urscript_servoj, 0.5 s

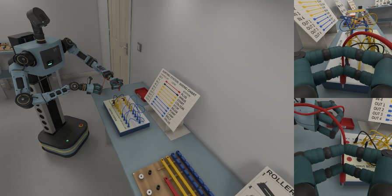R joints 33 39 -52 111 22 -30 109, 565 -20 159, 73 62 -30, 68 -72 16, 0, tips 19 -4 108, 19 7 109, -19 6 108, -19 -7 108. L joints 35 30 -46 85 41 -8 86, 671 73 154, 82 -56 -10, -57 -81 -14, 0, tips 19 5 108, 19 -6 108, -19 -6 108, -19 7 108. Torso joints 688. Base. Camera 1131 -974 862, -16 80 -58, 96 26 9
servoj([0.5773, 0.6759, -0.9119, 1.9442, 0.3898, -0.5276, 1.8986]) # right
rq_move(255) # right
set_thumb([0.019, -0.004, 0.108]) # right
set_index([0.019, 0.007, 0.109]) # right
set_middle([-0.019, 0.006, 0.108]) # right
set_ring([-0.019, -0.007, 0.108]) # right
servoj([0.6095, 0.5257, -0.8009, 1.4814, 0.7098, -0.1354, 1.4930]) # left
rq_move(255) # left
set_thumb([0.019, 0.005, 0.108]) # left
set_index([0.019, -0.006, 0.108]) # left
set_middle([-0.019, -0.006, 0.108]) # left
set_ring([-0.019, 0.007, 0.108]) # left
set_torso([0.688])
set_base([0.000, 0.000, 0.0000])

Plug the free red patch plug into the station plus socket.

servoj([0.2656, 0.4255, -0.6174, 1.9098, -0.0033, -0.4006, 2.0702]) # right
set_thumb([0.019, 0.009, 0.097]) # right
set_index([0.019, -0.013, 0.089]) # right
set_middle([-0.019, -0.011, 0.091]) # right
set_ring([-0.019, 0.010, 0.091]) # right
servoj([0.6941, 0.2891, -0.7860, 1.1480, 0.7092, -0.0366, 1.5141]) # left
set_thumb([0.019, -0.008, 0.096]) # left
set_index([0.019, 0.013, 0.089]) # left
set_middle([-0.019, 0.011, 0.091]) # left
set_ring([-0.019, -0.010, 0.091]) # left
set_base([0.000, 0.000, -0.0003])
